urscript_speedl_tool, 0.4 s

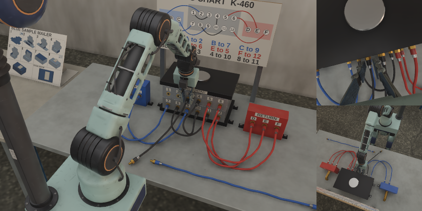R 132 802 1101, 10 96 25, 93 0 -36, 26. Base. Camera 1782, 0 61 80, 100 0 0

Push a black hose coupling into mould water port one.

speedl(in_tool([-0.008, -0.002, -0.044, 0.00, 0.00, 0.00]), a=5)
rq_move(198)
set_base([0.000, 0.000, 0.000])
